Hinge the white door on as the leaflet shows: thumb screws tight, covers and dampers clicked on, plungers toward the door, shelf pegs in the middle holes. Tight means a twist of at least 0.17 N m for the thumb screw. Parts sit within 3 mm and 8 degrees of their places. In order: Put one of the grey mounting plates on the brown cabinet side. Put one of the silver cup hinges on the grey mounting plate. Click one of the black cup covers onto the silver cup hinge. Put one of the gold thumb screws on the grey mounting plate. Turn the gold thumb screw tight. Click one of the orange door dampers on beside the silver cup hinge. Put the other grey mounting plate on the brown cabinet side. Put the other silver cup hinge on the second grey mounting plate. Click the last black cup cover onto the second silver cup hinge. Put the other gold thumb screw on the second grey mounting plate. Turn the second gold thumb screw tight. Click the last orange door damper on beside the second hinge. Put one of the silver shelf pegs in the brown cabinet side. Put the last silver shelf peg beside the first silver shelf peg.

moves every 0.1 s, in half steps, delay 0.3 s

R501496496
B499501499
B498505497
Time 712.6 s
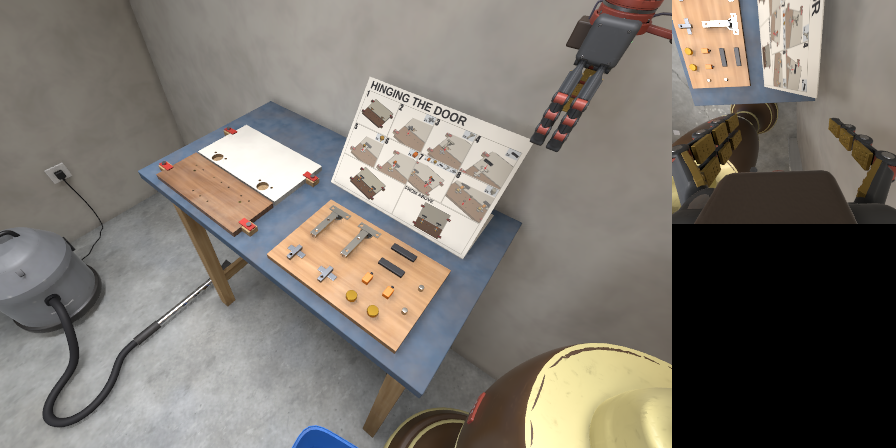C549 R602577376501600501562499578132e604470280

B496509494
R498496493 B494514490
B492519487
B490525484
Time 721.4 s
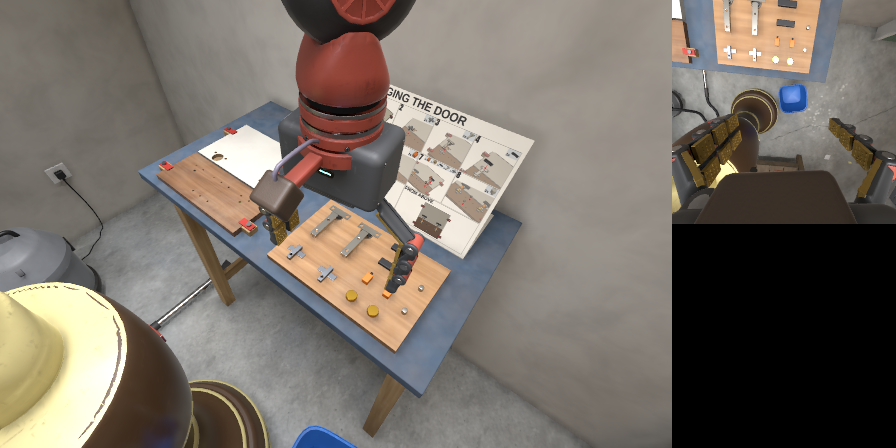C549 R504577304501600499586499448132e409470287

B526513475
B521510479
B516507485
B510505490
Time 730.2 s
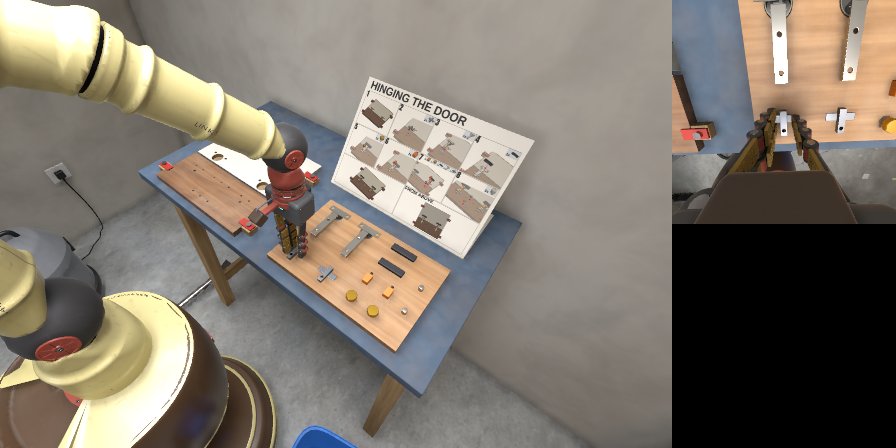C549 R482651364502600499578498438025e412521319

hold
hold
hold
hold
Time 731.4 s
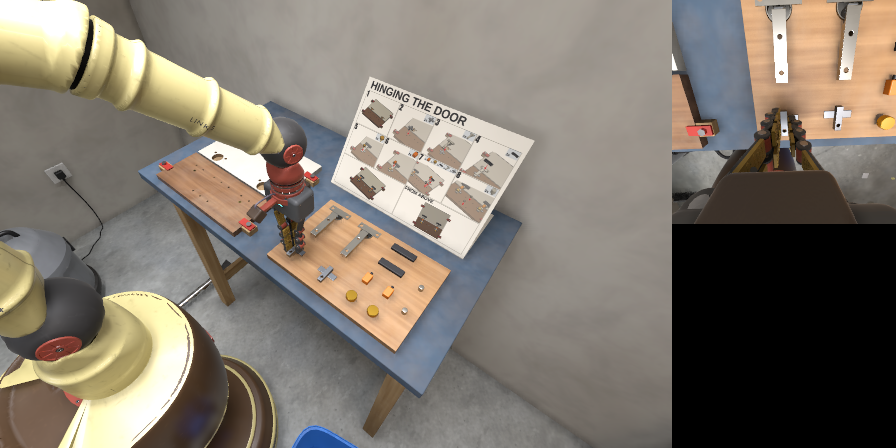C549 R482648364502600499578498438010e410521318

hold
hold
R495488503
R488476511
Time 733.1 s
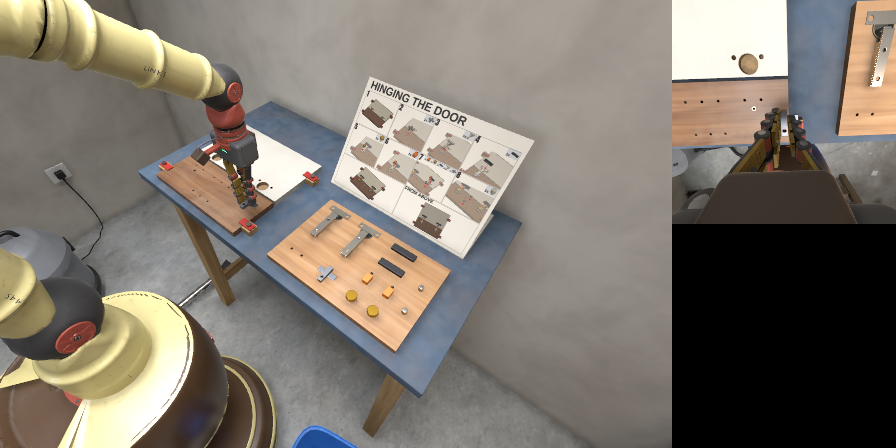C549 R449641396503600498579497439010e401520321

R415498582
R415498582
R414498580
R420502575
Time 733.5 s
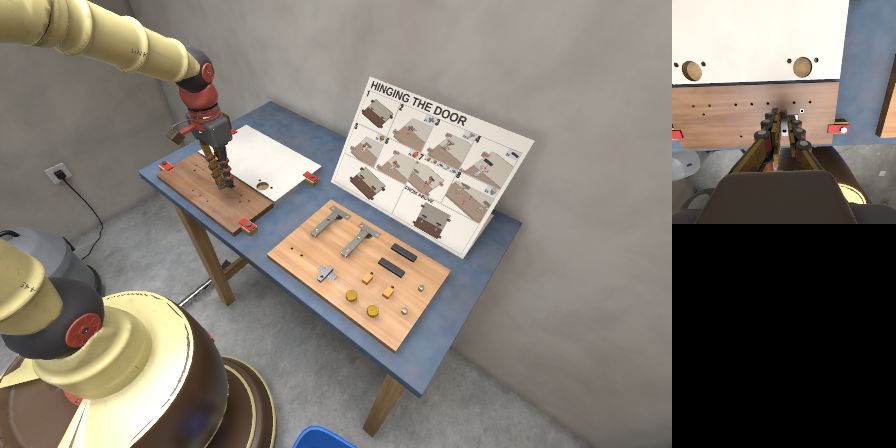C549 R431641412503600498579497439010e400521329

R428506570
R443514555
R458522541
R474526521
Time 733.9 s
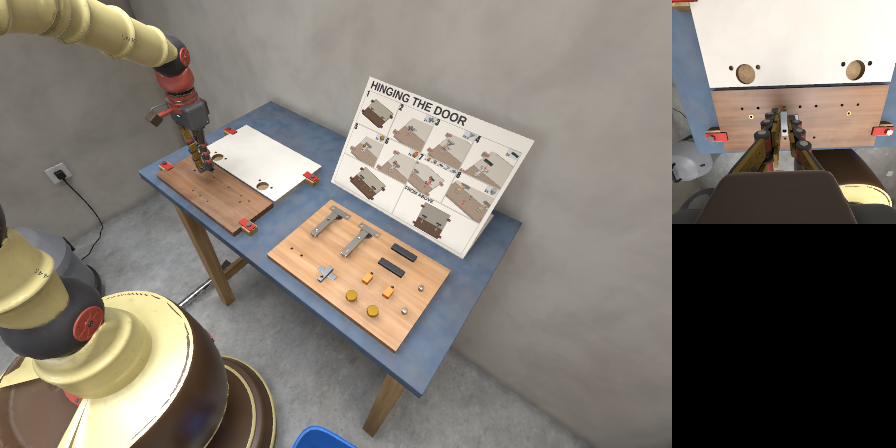C549 R414641429502600498579497439010e398523340

R489522509
R497512501
R500502500
hold
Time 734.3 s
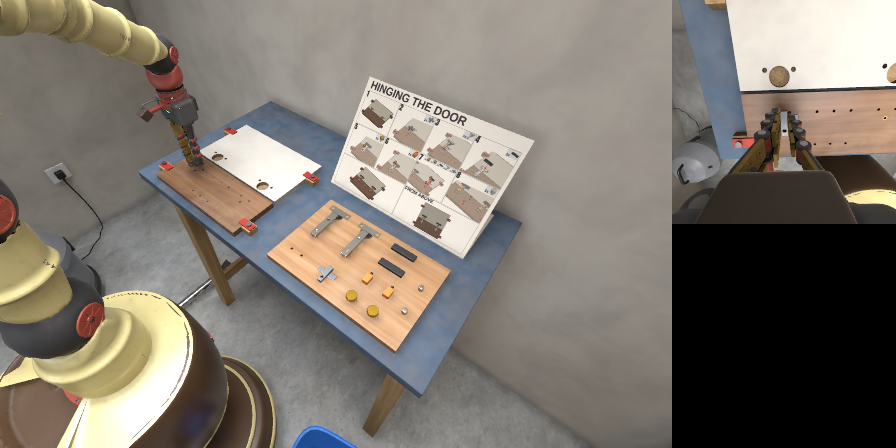C549 R405646438502600499579498439010e396526349

hold
hold
R500498500500502500500
hold
R500500500
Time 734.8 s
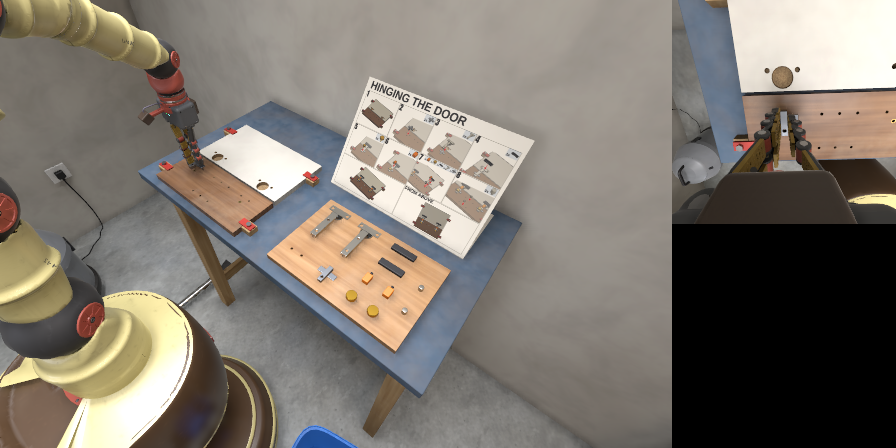C549 R404648439501600499579498439010e396527350

R501500498
R501502498
R501504498
R501506498
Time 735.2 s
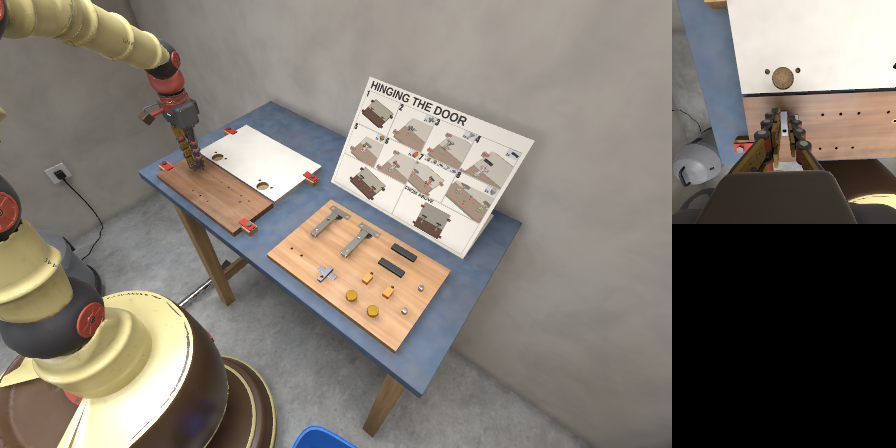C549 R404648439501600499578498438010e396527350

R499506497
R499508497
R499508497
R501504498
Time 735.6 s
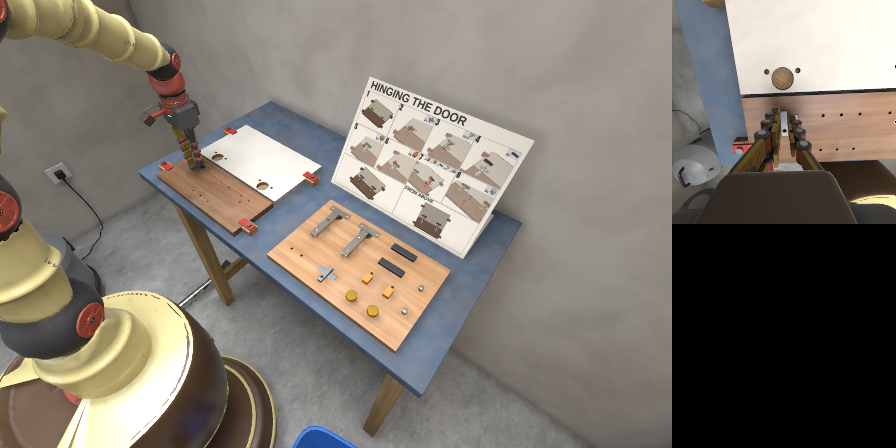C549 R404649439502600499578498438010e396528351

R499504497
R501506498
R501508498
R501496498
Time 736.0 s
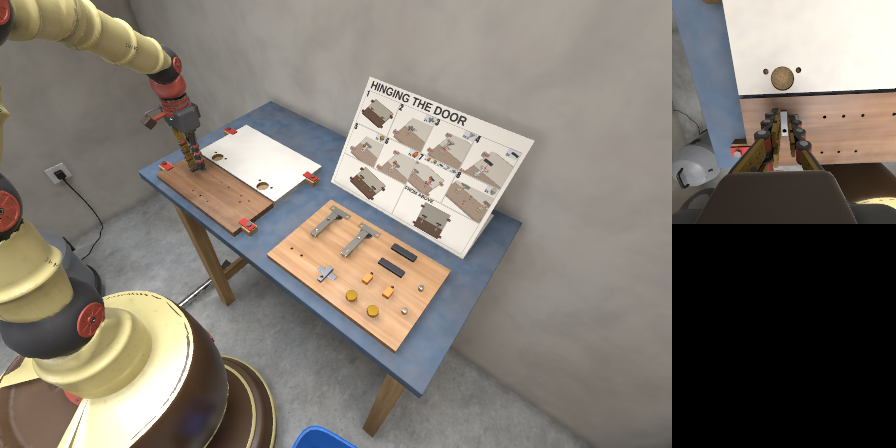C549 R404651439502600499578498438010e396528352

hold
hold
hold
hold
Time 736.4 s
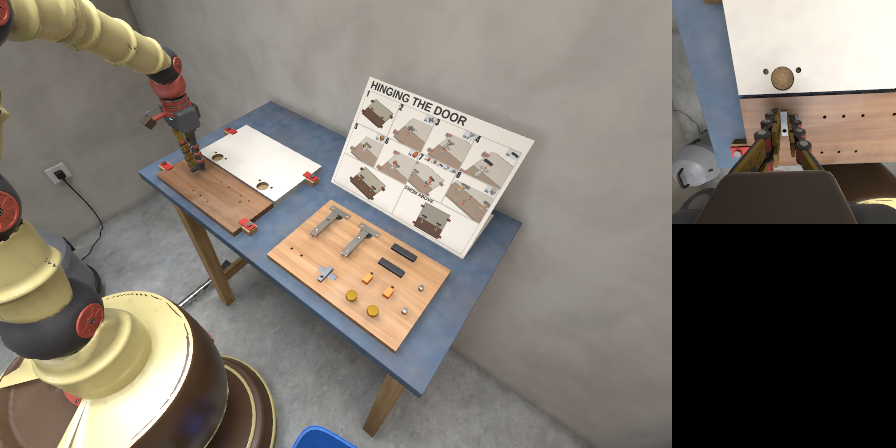C549 R404651439502600499578498438010e397528352

hold
R498498499502500501514
R498498499502500501512
hold
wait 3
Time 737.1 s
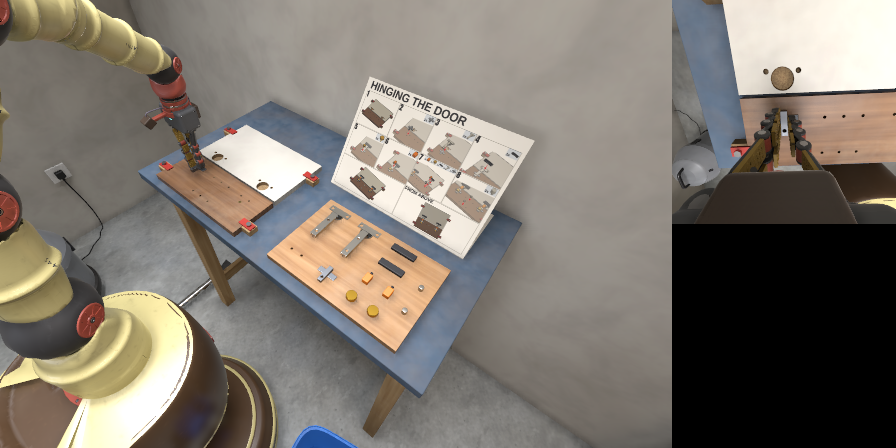C549 R404651439502600499578498438010e397528352

R502496494
R502486494
R504472495500500500510
R513456493
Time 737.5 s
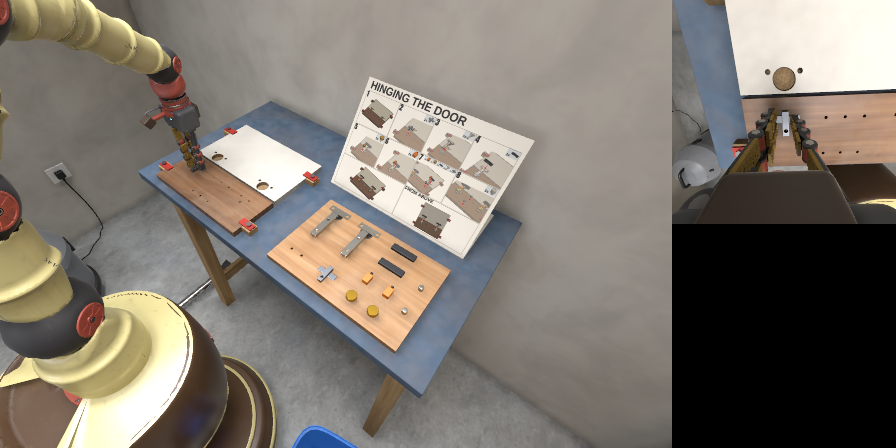C549 R404651440501600500578499438022e396528352

R526450485
R551458472
R575470461
R590482453
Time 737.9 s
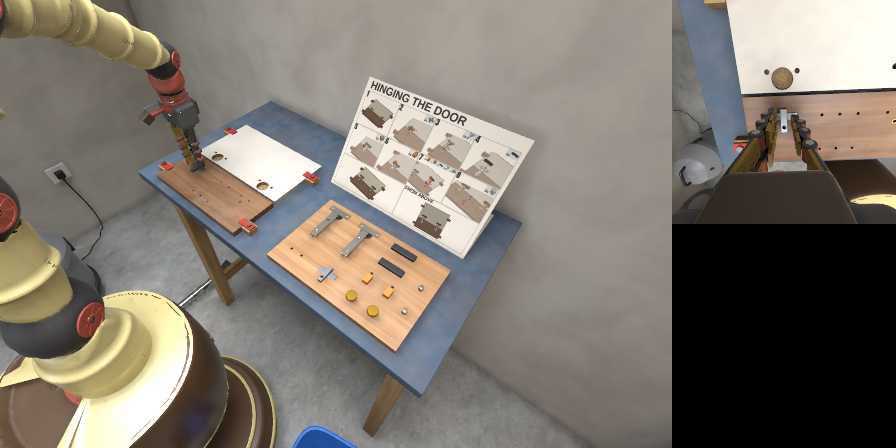C549 R405647439501600500578499438022e397527349

R598490447
R601496446
R601498446
R602498444
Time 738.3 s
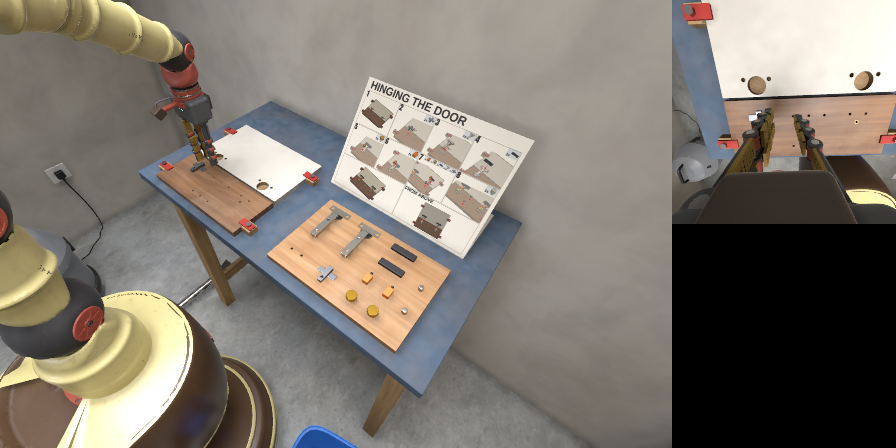C549 R418641432501600500578499438032e400524342

R604498443
R605498445
R605498447
R603498446
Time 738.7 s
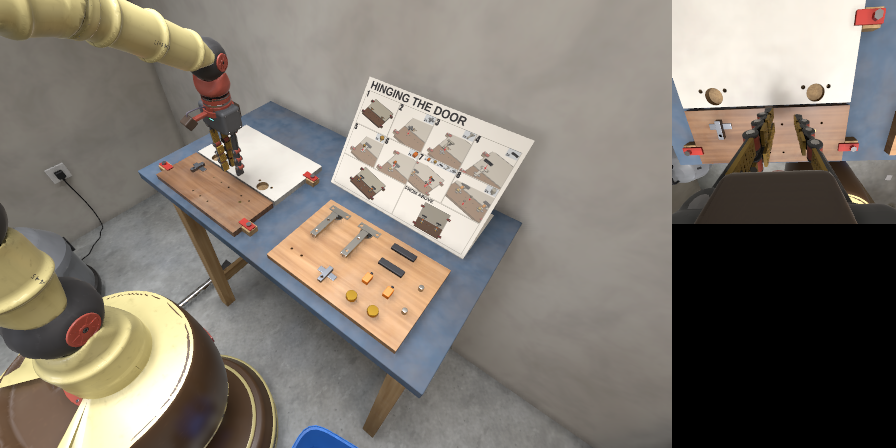C549 R439640422500600500578500438032e405523337

R601498446
R601498446
R603498446
R603498446
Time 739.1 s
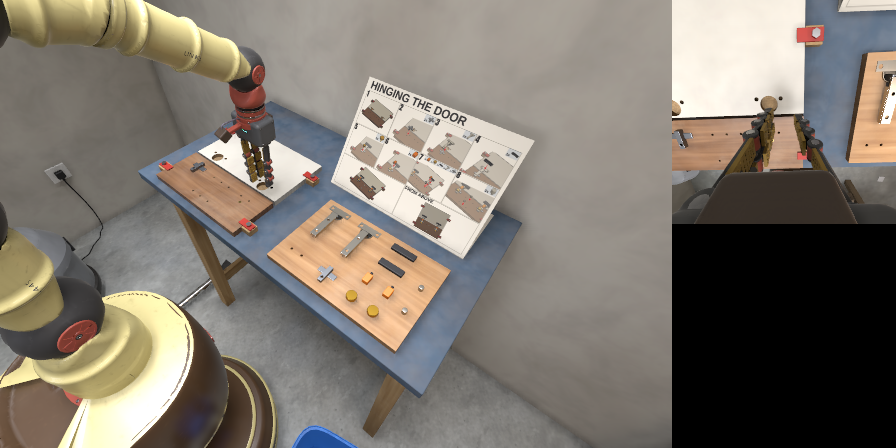C549 R460641411500600500578500438032e411523335

R603498446
R596500448
R586502454
R570508463
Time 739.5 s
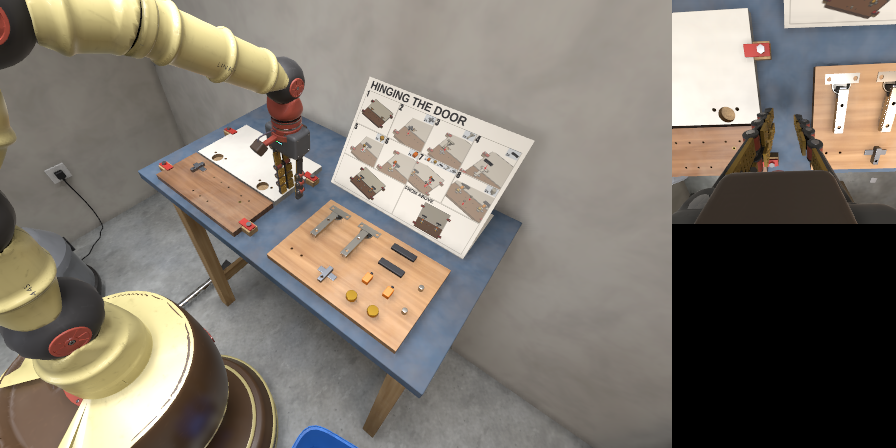C549 R480641401500600500578500438032e418524334

R555514473
R533518481
R516518488
R504510495
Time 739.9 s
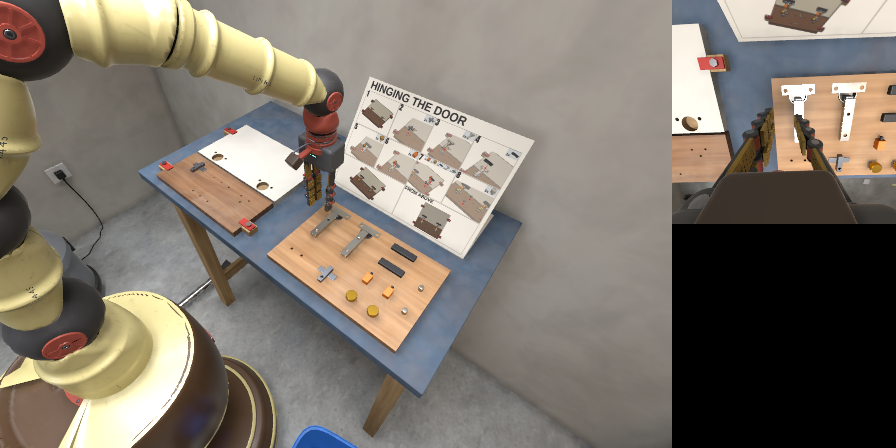C549 R498641392500600500578500438032e426527334

hold
hold
hold
hold
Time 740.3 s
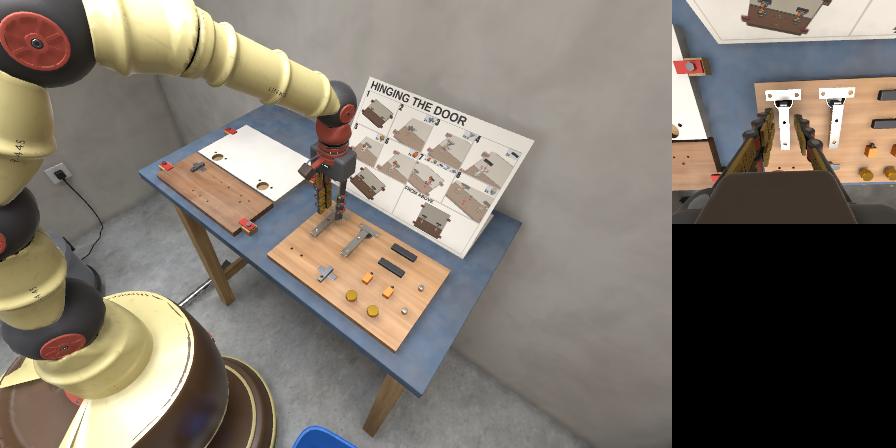C549 R502645389501600500578499438032e429528335

R500506500
R500516500
R500522500
R500520500
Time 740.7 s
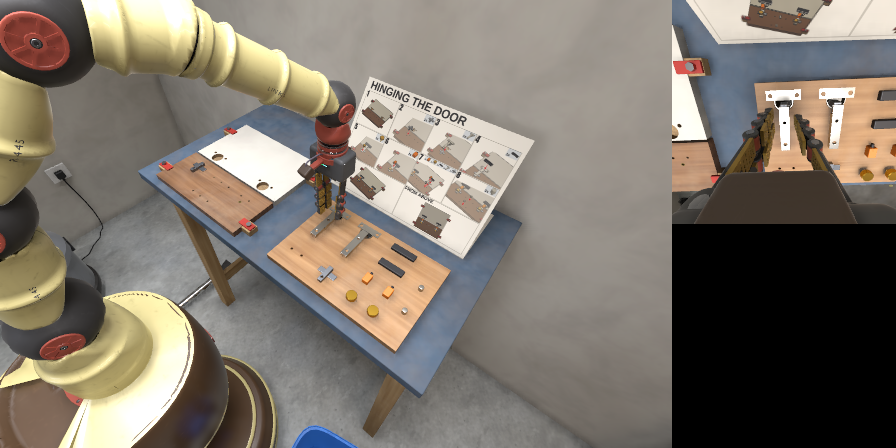C549 R502645389501600500578499438032e429528335

R501516498
R499512497
hold
hold
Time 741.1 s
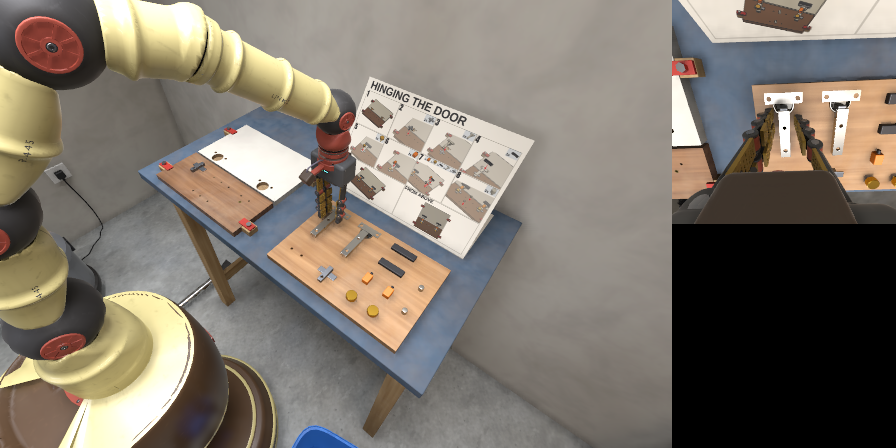C549 R503650390501600500578499438032e431530336

hold
R498496499500500500468
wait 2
R499498497
hold
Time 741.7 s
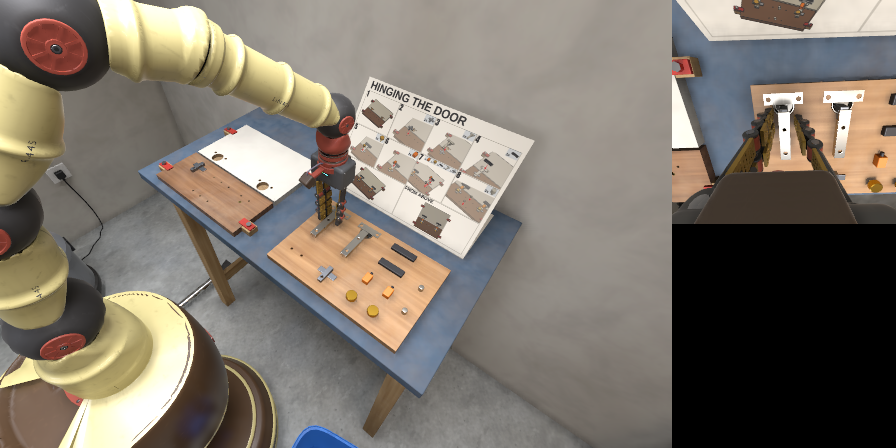C549 R503651390501600500578499438032e431530336

hold
hold
hold
hold
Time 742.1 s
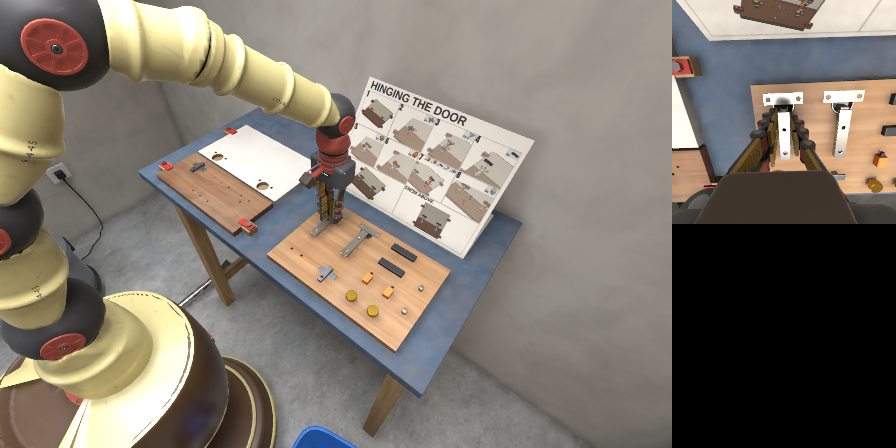C549 R503651390501600500578499438018e431530336

hold
R498494499
R498490499
R499484497
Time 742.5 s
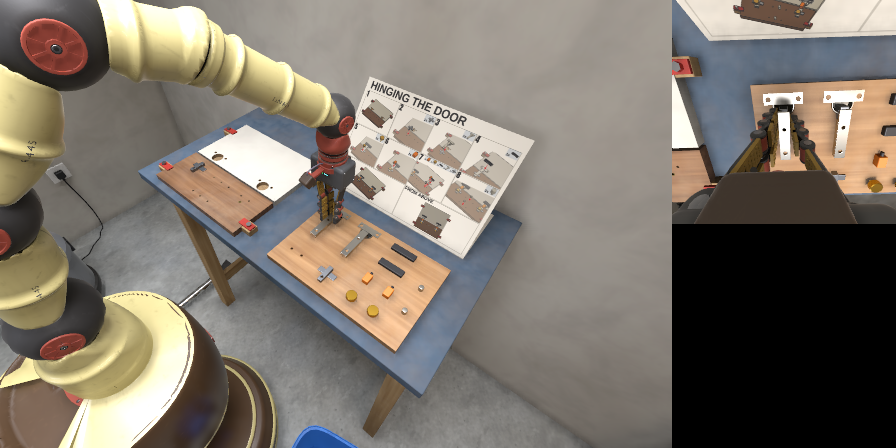C549 R503651390501600499578499438017e431530336

R499480497
R499476497
R501474498
R501476498
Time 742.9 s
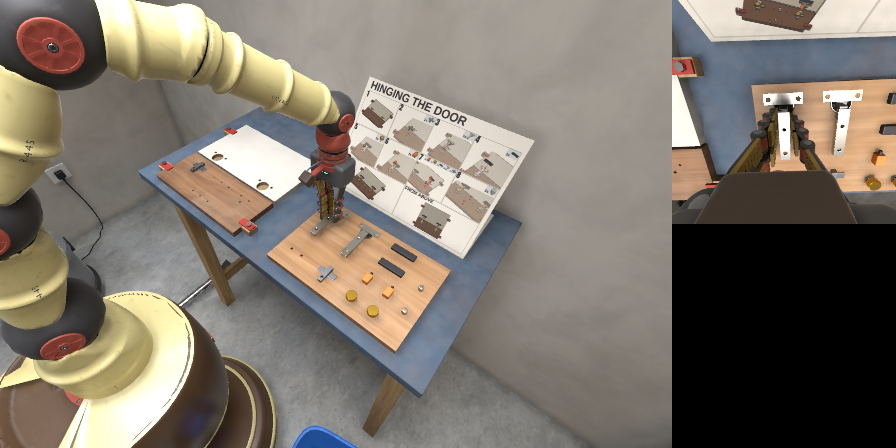C549 R503650390501600500578499438017e431530336

R500480500
R498488499
hold
R499496497
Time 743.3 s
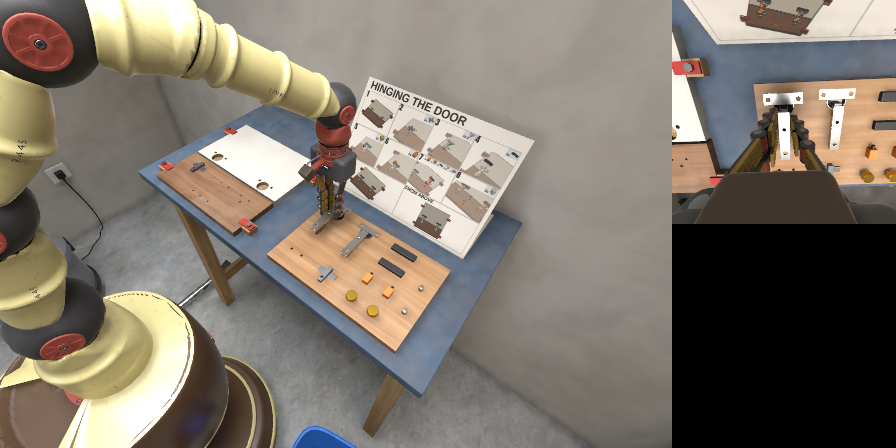C549 R503646390501600500578499438017e430529335

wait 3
R493486502
R485476508
R467472519
R449478528
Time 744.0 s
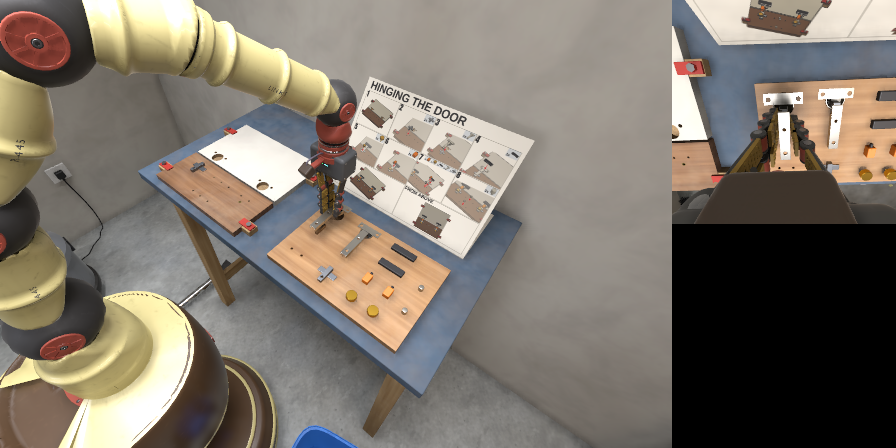C549 R503645390501600500578499438017e429528335

R428484542
R415490551
R405494556
R401496561
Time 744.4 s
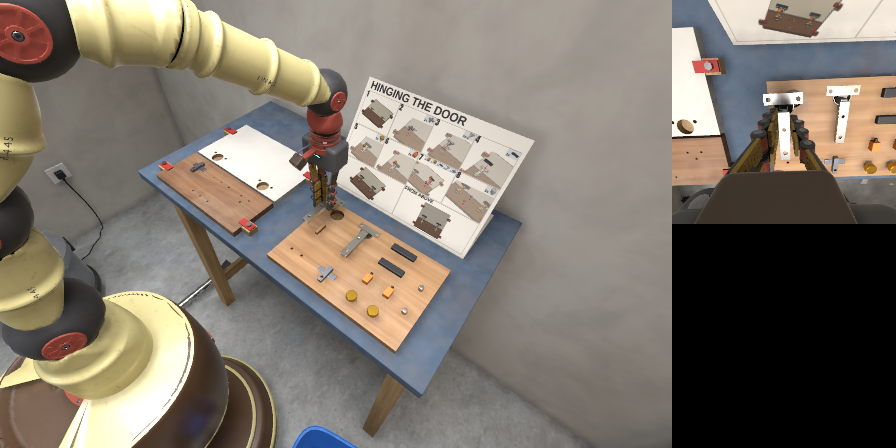C549 R497641393501600499578499438017e425526334

R399496562
R399498562
R399496562
R399498561
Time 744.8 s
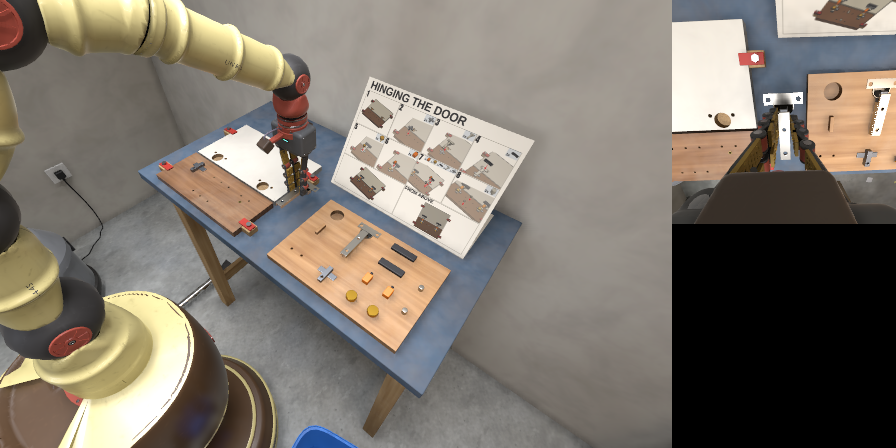C549 R479640405502600499578498438017e417525335

R399498562
R399496562
R399496562
R399496562
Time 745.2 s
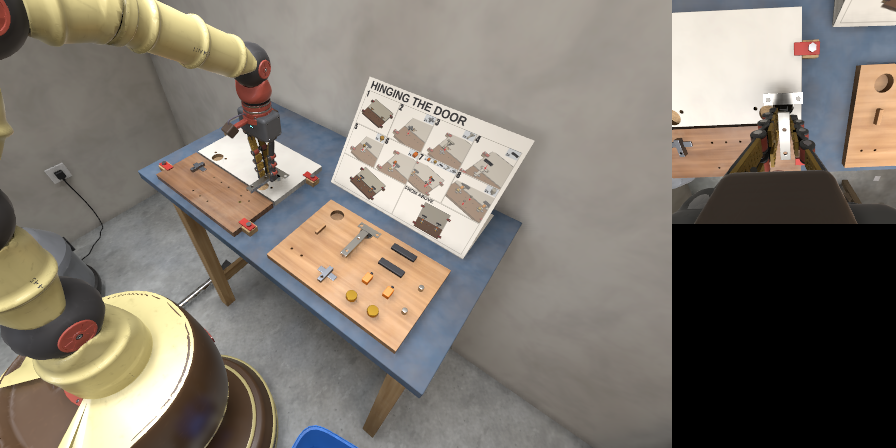C549 R458640417502600499578498438017e411524339

R399498562
R401498563
R408498559
R416502553
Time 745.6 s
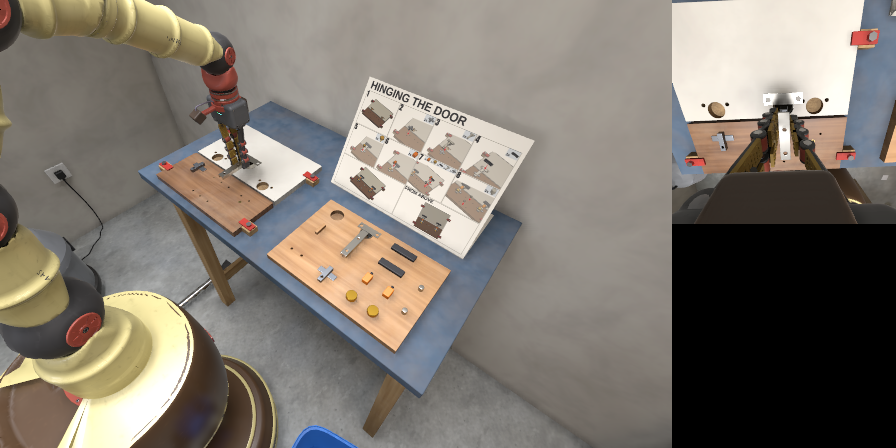C549 R437640430502600499578498438017e406525344

R432512542
R448522532
R469526518
R485524508
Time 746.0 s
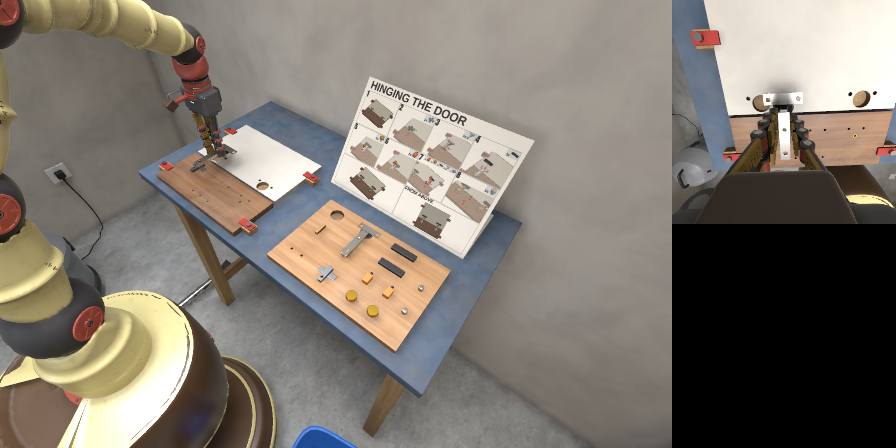C549 R418641443502600499578498438017e401528351

R497512501
R501502498
hold
hold
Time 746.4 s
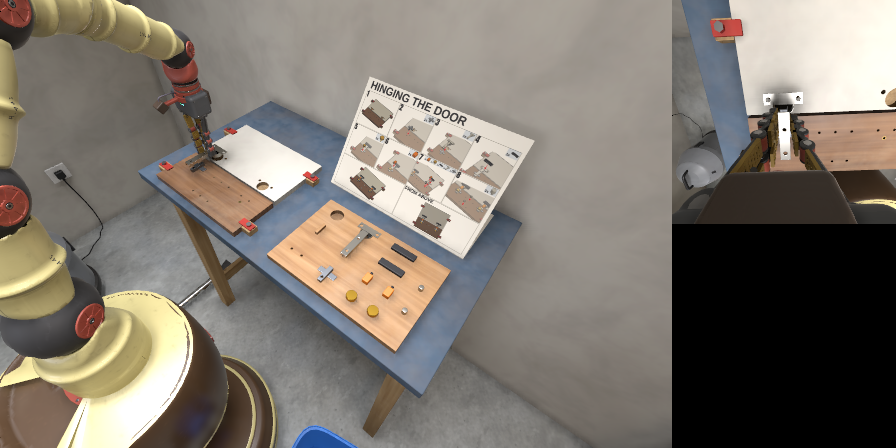C549 R411646447501600499578498438017e399530356

hold
hold
R501494498
R501494496
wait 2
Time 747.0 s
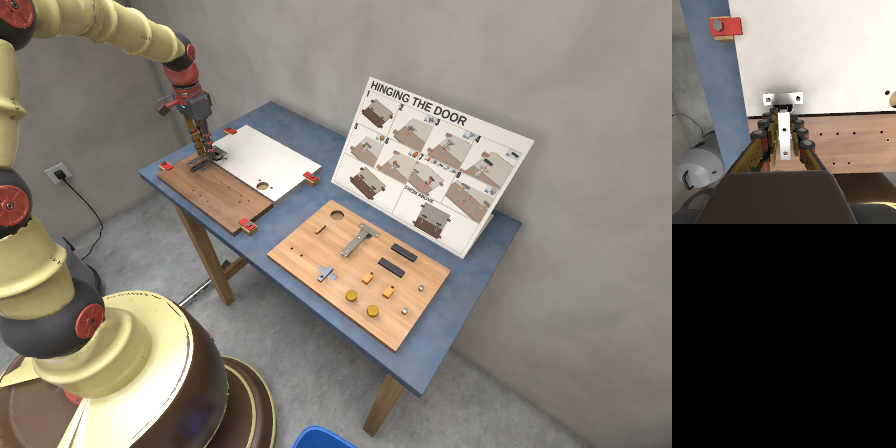C549 R411647448501600499578499438017e399530357

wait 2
R501498498500498500500
R503500497
R503502497
R501502496
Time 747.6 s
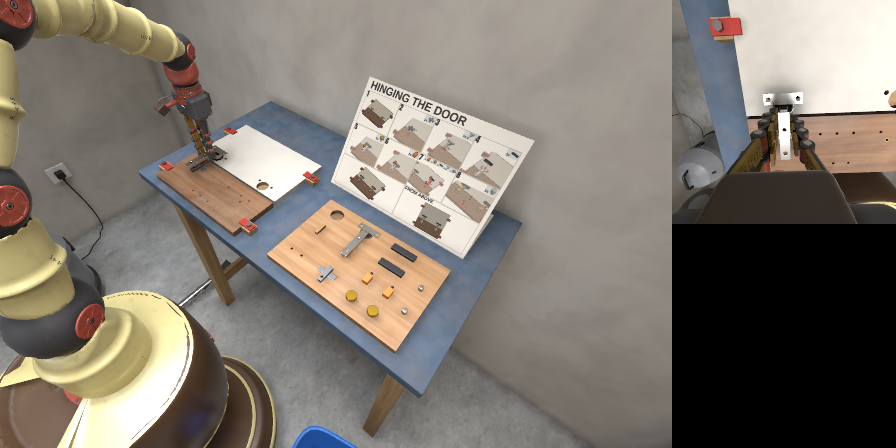C549 R411647447501600499578499438017e399530356

R499502497
R499504497
R501506496
R501506496
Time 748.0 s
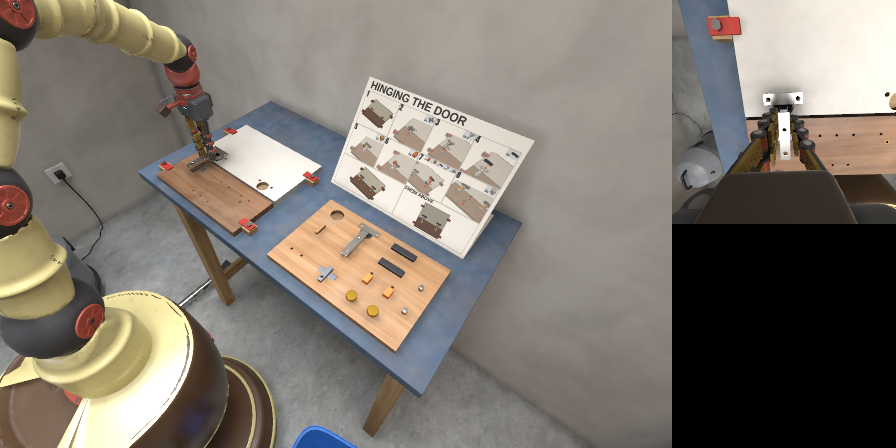C549 R411648447501600499579499438017e399531357

R501510496
R501508498
R499506497
R499506497
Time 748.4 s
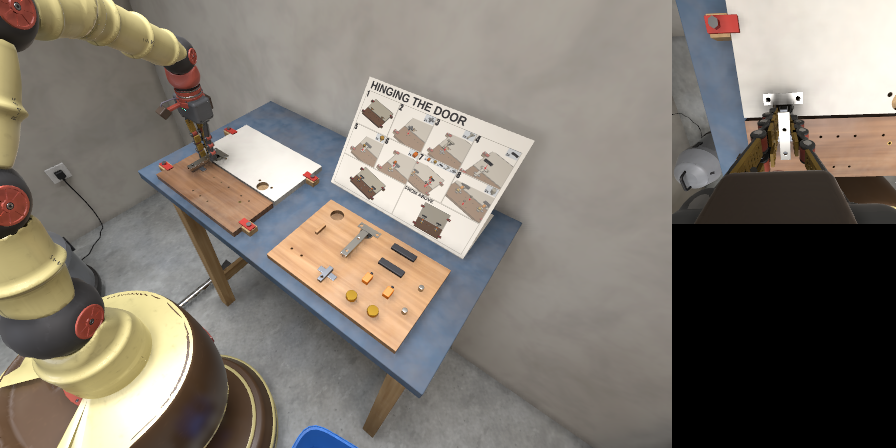C549 R411649447501600499579499438017e399531357

R499506497
R501508498
R501496498
hold
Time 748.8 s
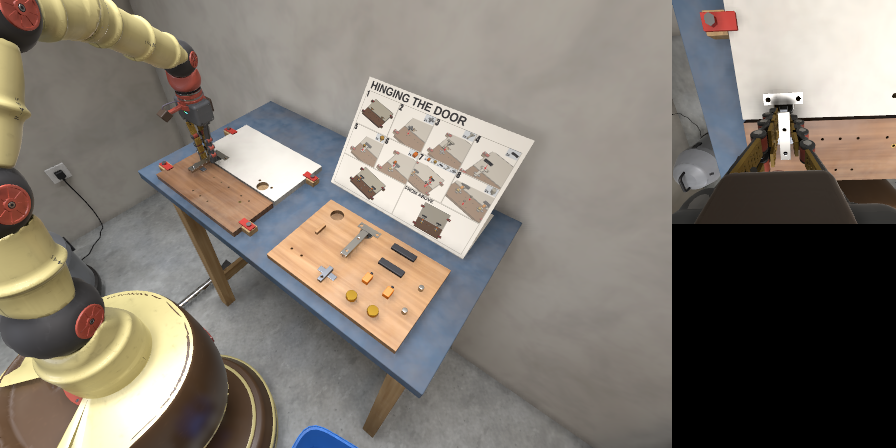C549 R411651447501600499579498438017e399532358

hold
hold
hold
hold
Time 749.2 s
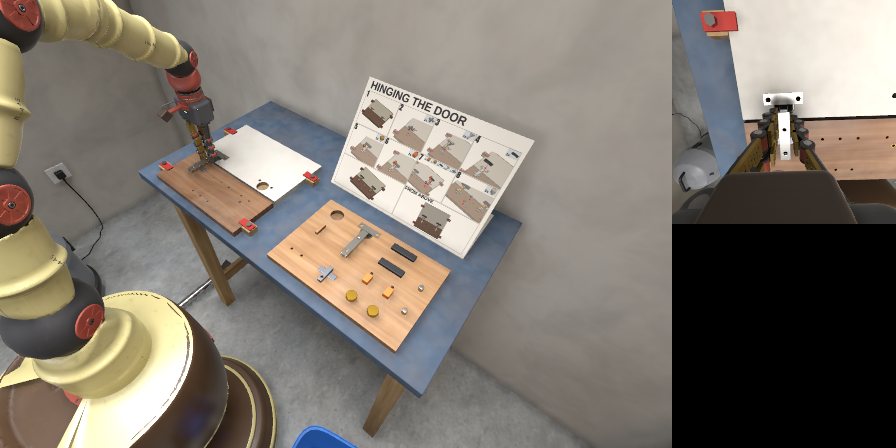C549 R411651447501600499579498438017e399532358

R501498496500500500514
R501498496500500500512
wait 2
R499496497
hold
R501490498
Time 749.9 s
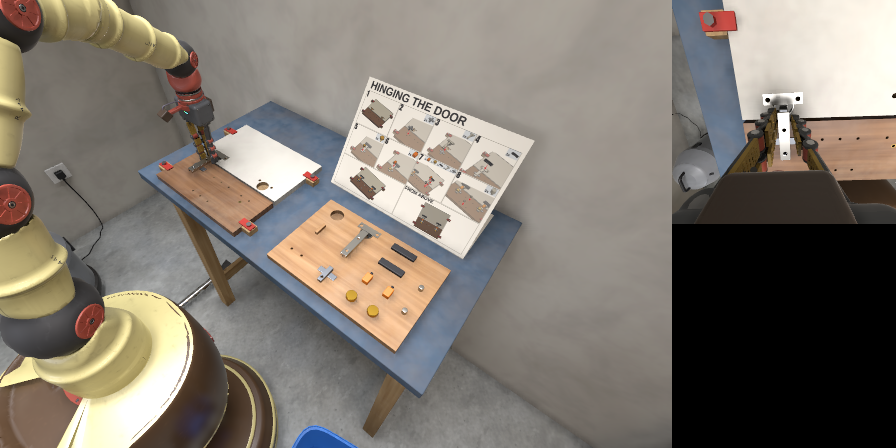C549 R411651447501600499579498438027e399532358

R501480498
R506466494
R513454485
R531450474500500500540
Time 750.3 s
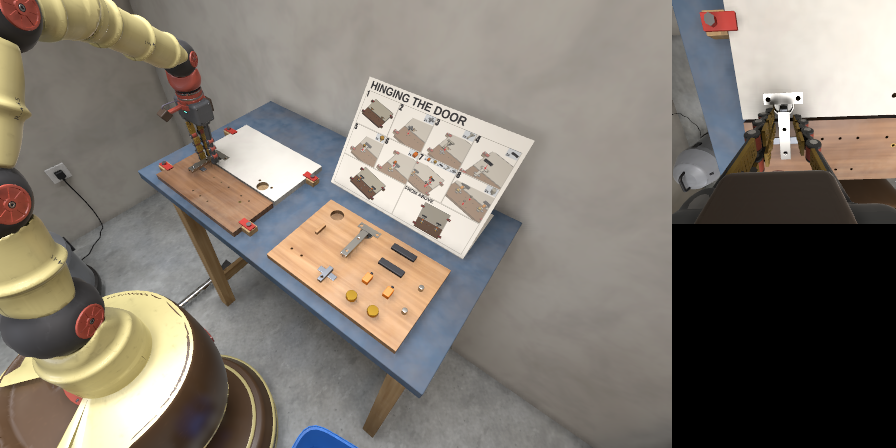C549 R411650447501600499579498438029e399531358

R553460458500500500540
R572476443500500500540
R586488433500500500540
R592494428500500500540
